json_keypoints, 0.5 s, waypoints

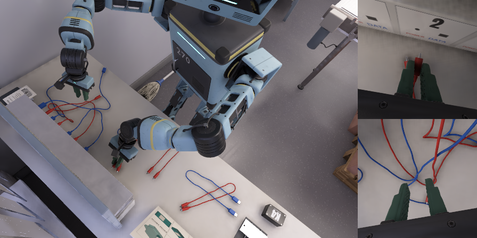R 550 -178 153, 9 5 -99, 50 -86 0, 27. L 583 132 51, 49 10 -87, 20 -98 0, 12. Base. Camera 685 452 1008, -42 -30 -86, -76 63 15
{"right": {"points": [538.5, -184.0, 272.1, 537.9, -157.7, 152.8, 561.3, -197.9, 152.8]}, "left": {"points": [524.6, 120.6, 155.3, 586.0, 116.6, 51.1, 579.7, 147.6, 51.0]}, "base": [0.0, 0.0, 0.000]}

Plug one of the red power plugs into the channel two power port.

{"right": {"points": [538.3, -184.1, 272.3, 537.7, -157.7, 152.9, 561.0, -198.0, 153.0]}, "left": {"points": [550.0, 138.0, 166.1, 608.1, 139.4, 60.7, 604.1, 159.0, 60.6]}}
